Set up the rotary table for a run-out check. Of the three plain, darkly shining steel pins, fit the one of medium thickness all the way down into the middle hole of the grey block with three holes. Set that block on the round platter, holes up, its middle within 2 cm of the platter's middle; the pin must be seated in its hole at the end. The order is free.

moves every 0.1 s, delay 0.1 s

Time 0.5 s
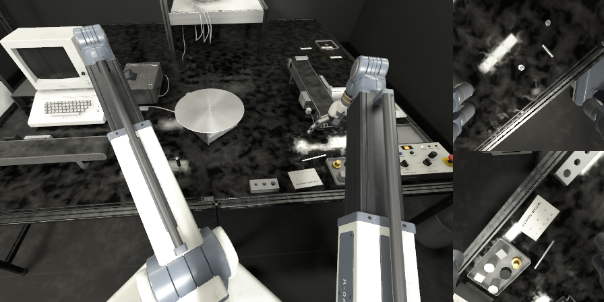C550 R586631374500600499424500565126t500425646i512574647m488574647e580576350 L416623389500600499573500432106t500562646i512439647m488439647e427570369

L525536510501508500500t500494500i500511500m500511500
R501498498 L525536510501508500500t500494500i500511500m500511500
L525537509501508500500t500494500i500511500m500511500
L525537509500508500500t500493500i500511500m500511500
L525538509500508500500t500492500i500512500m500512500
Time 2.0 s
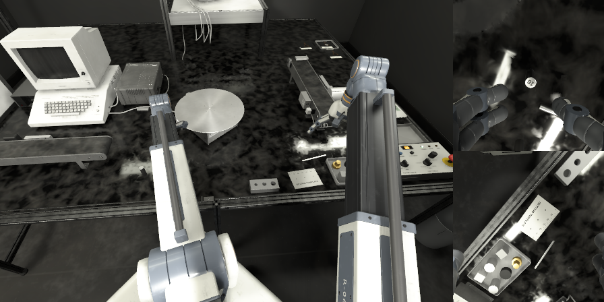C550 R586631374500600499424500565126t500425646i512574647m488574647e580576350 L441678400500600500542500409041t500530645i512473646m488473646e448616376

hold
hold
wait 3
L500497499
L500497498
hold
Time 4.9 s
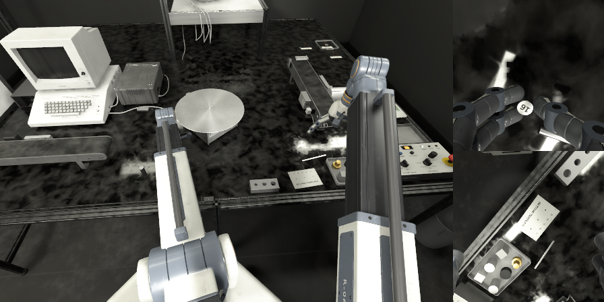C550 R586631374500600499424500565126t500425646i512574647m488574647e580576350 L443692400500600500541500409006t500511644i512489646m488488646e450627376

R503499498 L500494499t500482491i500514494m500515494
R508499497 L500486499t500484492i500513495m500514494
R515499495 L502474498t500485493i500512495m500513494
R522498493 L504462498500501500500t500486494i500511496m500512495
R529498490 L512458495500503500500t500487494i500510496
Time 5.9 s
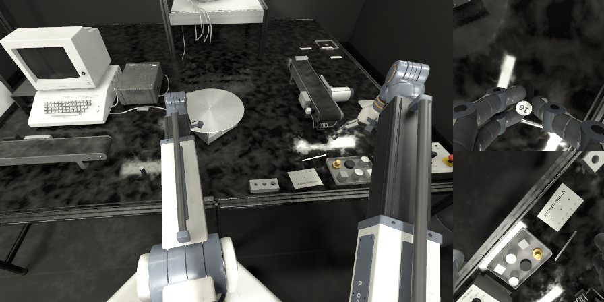C550 R609631366499600500424500564126t500425646i512574647m488574647e600576344 L462671394499600501534501406004t500510644i512489646m488489646e465611368

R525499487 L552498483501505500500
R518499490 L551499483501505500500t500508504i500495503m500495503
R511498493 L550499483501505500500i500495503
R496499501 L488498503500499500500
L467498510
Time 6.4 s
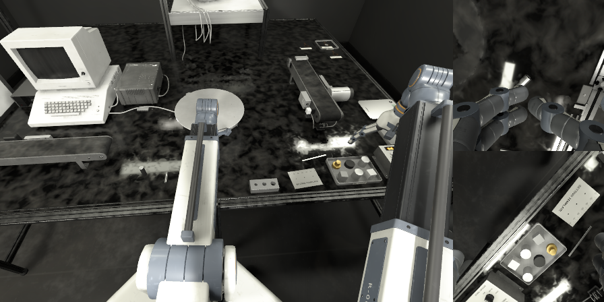C550 R617631362499600500424500565126t500425646i512574647m488574647e607576341 L481671388498600502527503404003t500511645i512490646m488490646e481610361

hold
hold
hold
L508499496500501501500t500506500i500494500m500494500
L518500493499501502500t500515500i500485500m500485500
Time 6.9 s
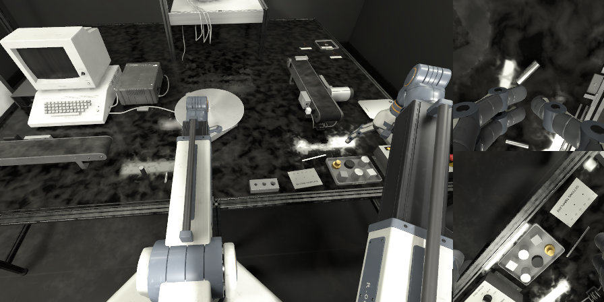C550 R615631363500600499424500565126t500425646i512574647m488574647e605576341 L475671390498600502529502404006t500512645i512489647m488489646e477610363

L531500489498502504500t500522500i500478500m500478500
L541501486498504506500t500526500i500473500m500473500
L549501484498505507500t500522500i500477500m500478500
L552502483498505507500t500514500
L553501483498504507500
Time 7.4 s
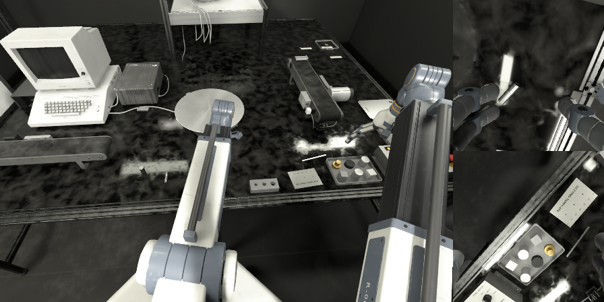C550 R615631363500600499424500565126t500425646i512574647m488574647e605576341 L493672384489599499524502403064t500541646i512460647m488461647e492611360

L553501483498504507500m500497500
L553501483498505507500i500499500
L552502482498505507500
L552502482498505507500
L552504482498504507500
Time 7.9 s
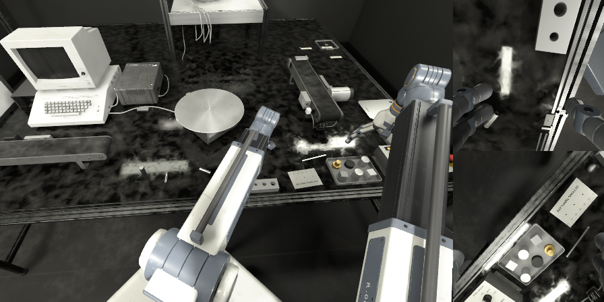C550 R615631363500600499424500565126t500425646i512574647m488574647e605576341 L522673375475597497515501401072t500545646i512456647m488456647e525614354

L548509484499504507500
L541515486499505507500
L526517491499504506500
L512516495499502504500
L503510498
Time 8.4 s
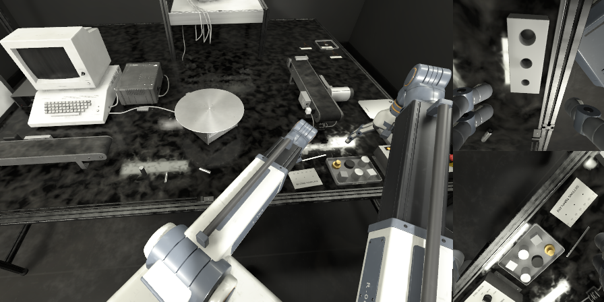C550 R615631363500600499424500565126t500425646i512574647m488574647e605576341 L539681370463593497508500400072t500545646i512456647m488456647e545621352

L500503499
hold
hold
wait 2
L499499500
hold
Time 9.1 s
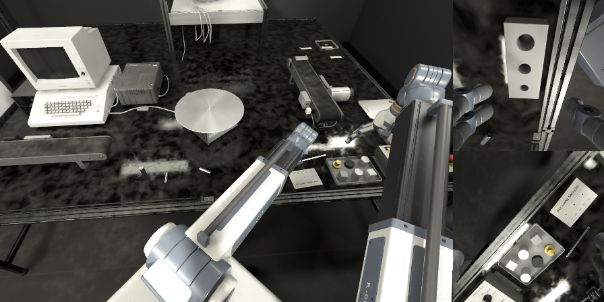C550 R615631363499600499424500565126t500425646i512574647m488574647e605576341 L539682370464593497508500400072t500545646i512456647m488456647e545622352

hold
L499499499500501500500
hold
hold
L500505500
L500513502500499500500
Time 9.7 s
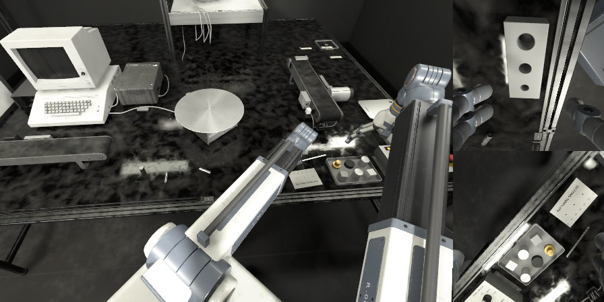C550 R615631363499600499424500565126t500425646i512574647m488574647e605576341 L538682370463593497507500400072t500545646i512456647m488456647e545622352

L501522503
L501526503
L500526501
L500522500
L500518499
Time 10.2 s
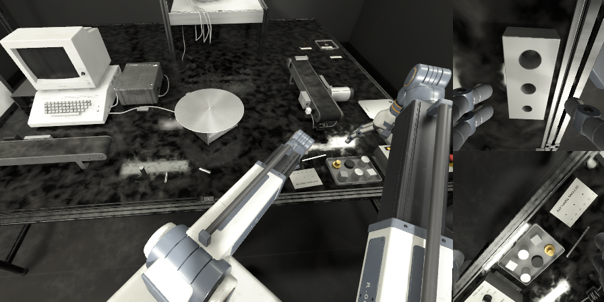C550 R615631363499600499424500565126t500425646i512574647m488574647e605576341 L539694371463593497508500400072t500545646i512456647m488456647e546633354

L500514499
L500508499
hold
L499499499
hold
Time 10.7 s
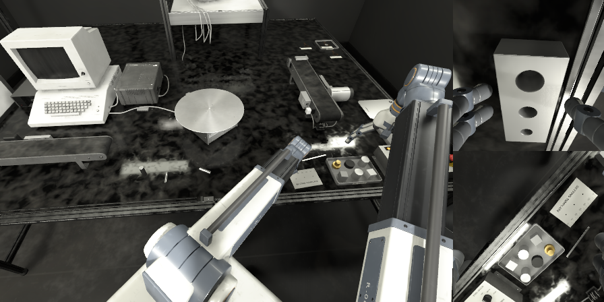C550 R615631363499600499424500565126t500425646i512574647m488574647e605576341 L539699371463593497508500400072t500545646i512456647m488456647e546637354

hold
Lt500492500i500508500m500508500
Lt500488500i500512500m500512500
Lt500488500i500512500m500512500
Lt500488500i500512500m500512500
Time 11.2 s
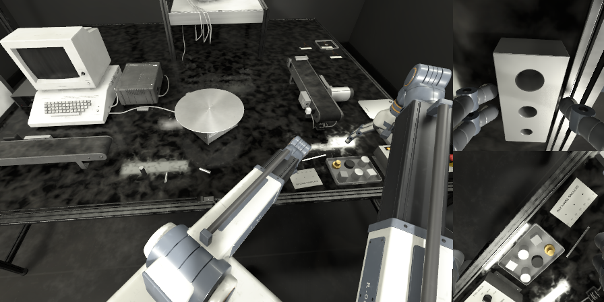C550 R615631363499600499424500565126t500425646i512574647m488574647e605576341 L539699371463593497508500400053t500535646i512465647m488466647e545637354

Lt500488500i500512500m500512500
Lt500493499i500506499m500506499
Lt500481494i500515496m500515496
Lt500469487i500524492m500524492
L499494500t500467485i500526491m500526491
L498486502500502500500t500465485i500529490m500529490
L495472507500505500500
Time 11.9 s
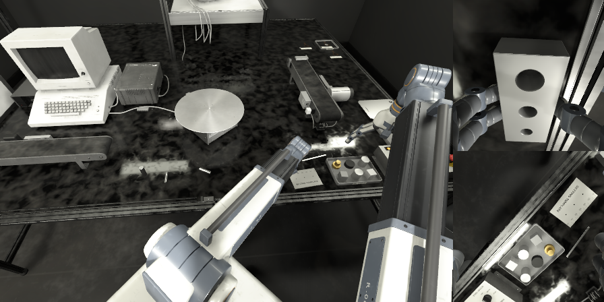C550 R615631363499600499424500565126t500425646i512574647m488574647e605576341 L539699371463593497508500400044t500530645i512469647m488469647e545636354

L492458510500508500500
L489446515501511500500
L485444520501513500500
L482447525500515500500
L479454530500517500500
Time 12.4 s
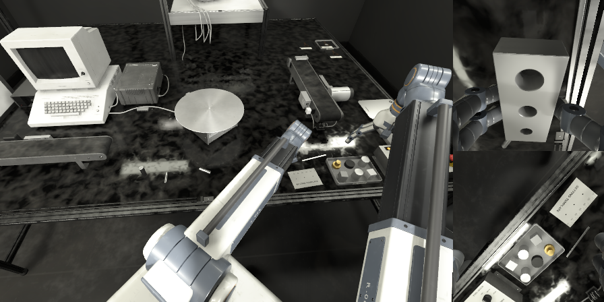C550 R615631363499600499424500565126t500425646i512574647m488574647e605576341 L534680377464593503493500400043t500530645i512469647m488469647e541621355

L477461534500519500500
L475469537501519500500
L474476539501519501500
L473480540501519501500
L474483540500520500500
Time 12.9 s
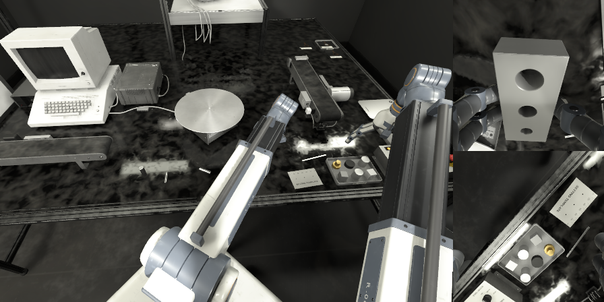C550 R615631363499600499424500565126t500425646i512574647m488574647e605576341 L522664395467593514462500407043t500530645i512469647m488469647e530608365

R500498498 L474485539500520500500
L474488540501520500500
L473490540501520500500
L473492540501519500500
L472493540501519501500
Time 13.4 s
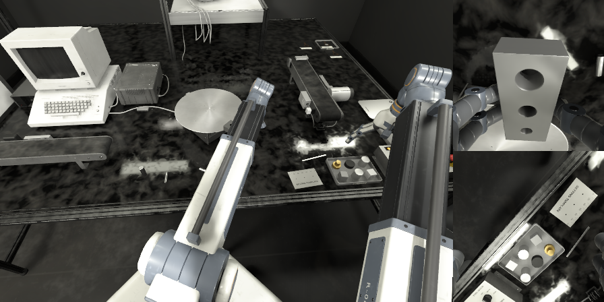C550 R615631363500600499424500565126t500425646i512574647m488574647e605576341 L507660418474594524430500428043t500530645i512469647m488469647e514604381

L472494541501520500500
L471495541501520500500
L472495541501519500500
L472496540501519500500
L473496540501520500500
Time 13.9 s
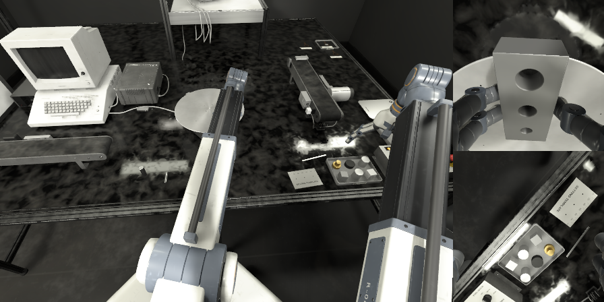C550 R615631363500600499424500565126t500425646i512574647m488574647e605576341 L493660440484593532411500455043t500530645i512469647m488469647e497604398

L472496540501520500500
L473496539501519500500
L473498536501517500500
L479502529501514500500
L486506518500508501500
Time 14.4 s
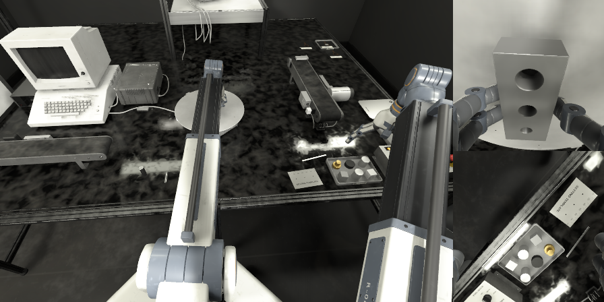C550 R616631363500600499424500565126t500425646i512574647m488574647e605576341 L480661459495593536401500484043t500530645i512469647m488469647e483605412

L494506508500504501500
L498500501501501500500
hold
hold
hold
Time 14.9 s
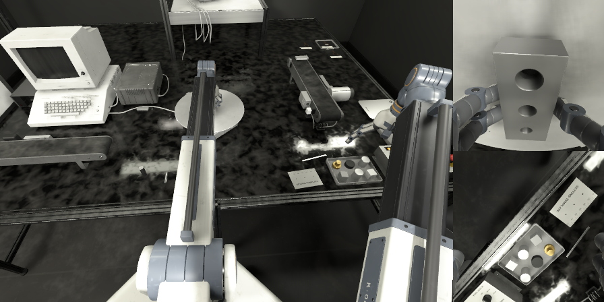C550 R616631363500600499424500565126t500425646i512574647m488574647e605576340 L476665464497593536400500492043t500530645i512469647m488469647e479608417

hold
hold
hold
L501493497
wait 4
L500496498
L500498498
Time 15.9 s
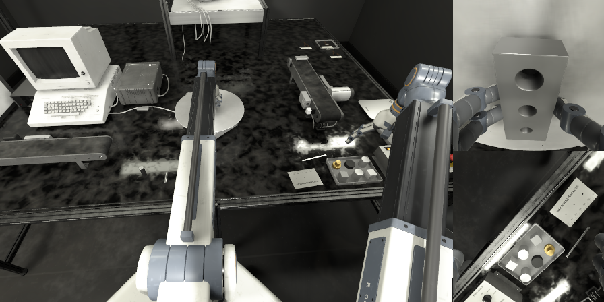C550 R616631363500600499424500565126t500425646i512574647m488574647e605576340 L476665464497593536400500492043t500530645i512469647m488469647e479608417

L500500498
L501501498
L501501497
L500500497
L500502498
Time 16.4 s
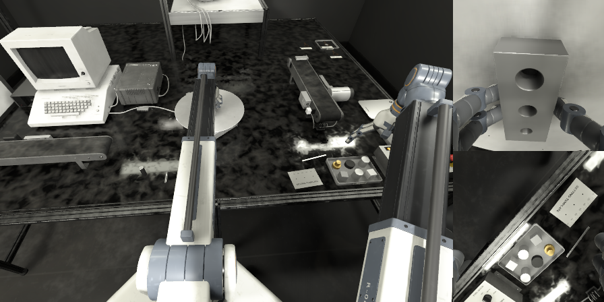C550 R616631363500600499424500565126t500425646i512574647m488574647e605576341 L477667464497593537400500491043t500530645i512469647m488470647e479610417

L500495498
hold
hold
hold
hold
hold
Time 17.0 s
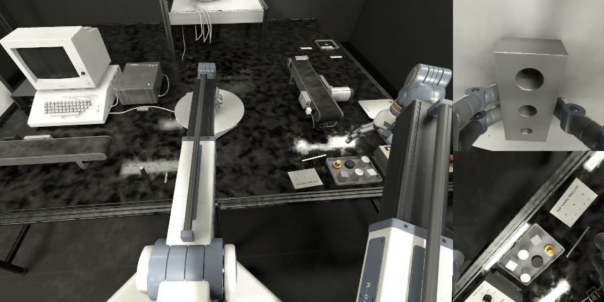C550 R616631363500600499424500565126t500425646i512574647m488574647e605576341 L477667464497593536400500492043t500530645i512469647m488470647e479610417

L500494498
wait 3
L500498498t500472490i500524493m500524493
Lt500489497i500509498m500509498
Lt500501500i500499500m500499500
Lt500502500i500498500m500498500
Lt500503500i500497500m500497500
L500498499t500503500i500496500m500496500
Lt500512500i500489500m500489500
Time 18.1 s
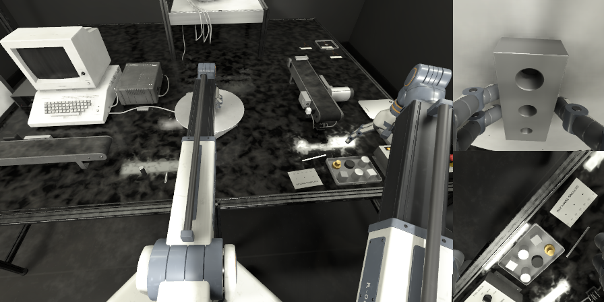C550 R616631363500600499424500565126t500425646i512574647m488574647e605576341 L476667465497593536400500492049t500533646i512467647m488467647e479610417

Lt500511500i500491500m500491500
hold
Lt500503500
L500497498
L500491496
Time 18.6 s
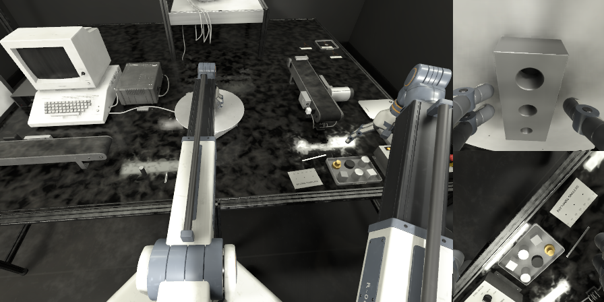C550 R616631363500600499424500565126t500425646i512574647m488574647e605576341 L477667465497593536400500492069t500544646i512457647m488458647e479610418

L500482493
L501469488
L501459484
L501453483
L500454483
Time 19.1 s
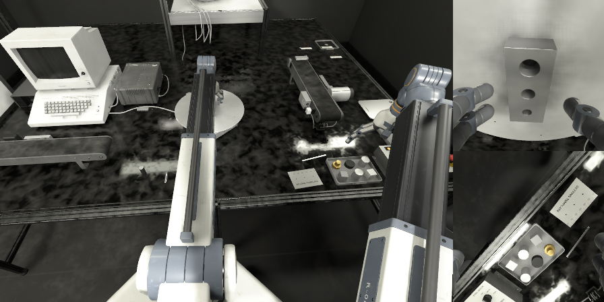C550 R616631363500600499424500565126t500425646i512574647m488574647e605576341 L477656461497593536400500492070t500544646i512457647m488457647e479601414

L500463486
L501474490
L501486495
L500493498
hold
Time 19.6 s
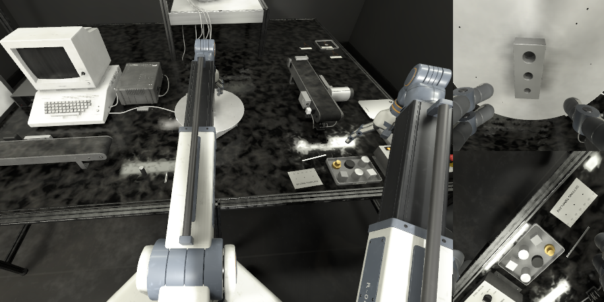C550 R616631363500600499424500565126t500425646i512574647m488574647e605576341 L477641455497593536400500492070t500544646i512457647m488457647e480588409

hold
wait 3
L500499499
hold
hold
hold
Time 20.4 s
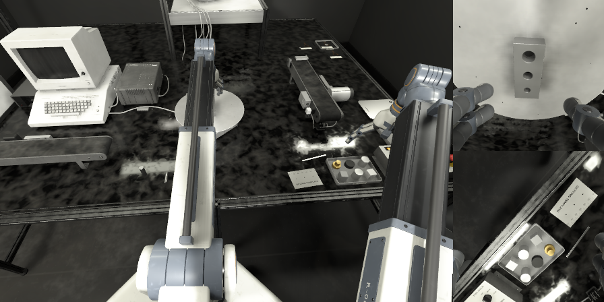C550 R616631363500600499424500565126t500425646i512574647m488574647e605576341 L477641455497593536400500492070t500544646i512457647m488457647e480588409

L499498490499497500500t500493500i500507500m500505500
L499498479498494500500t500490500i500510500
L500498464497490500500t500495500i500505500
L500498454495486499500t500495500i500505500m500505500
L499498446494484499500m500505500
L499498444494483498500t500499500i500501500m500501500
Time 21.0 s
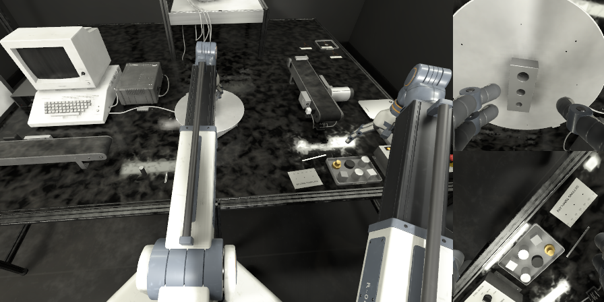C550 R616631363500600499424500565126t500425646i512574647m488574647e605576341 L477641441493595530403500476055t500536646i512465647m488463647e482588395

L499498442494482498500t500494499i500505499m500504499
L499499443494482497500t500499500i500501500m500502500
L499503445494482497500
L498509448494482497500i500499500
L498519455494481497500
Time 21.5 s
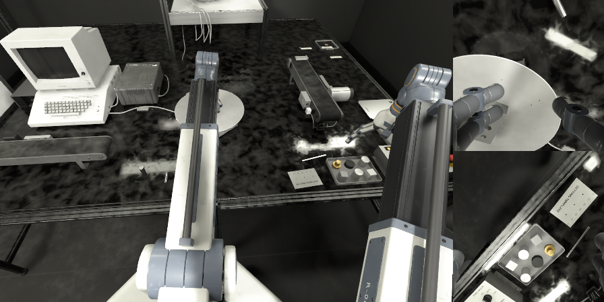C550 R616631363500600499424500565126t500425646i512574647m488574647e605576341 L477642412489598519415501448049t500533646i512467647m488467647e483589375

L498529461494481496500
L498540469494482496500
L498547475495482496500
L499551479496482495500
L500551481496482495500
